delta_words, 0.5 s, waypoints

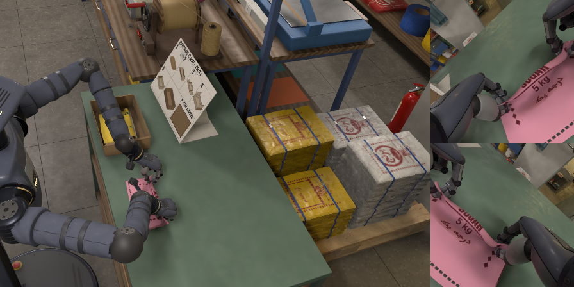R -45 1413 965, -5 100 5, 85 2 53, 1, tips 16 37 124, 25 54 126, 7 52 125, -9 40 58, -21 41 52. L -106 1412 1136, -2 100 -8, -99 -3 -15, 3, tips 17 -38 125, 24 -55 126, 6 -56 125, -10 -41 58, -21 -40 52. Base. Camera 2270, 8 72 69, 99 -11 0

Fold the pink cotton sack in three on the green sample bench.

R left 1 up 25 near 2 tipaway 0 close 1t502523490i497488495m498489495r499501499l500500499 L left 2 up 25 tipaway 0 close 3t501477490i497512495m499510495r499498498l500499499 B500500500
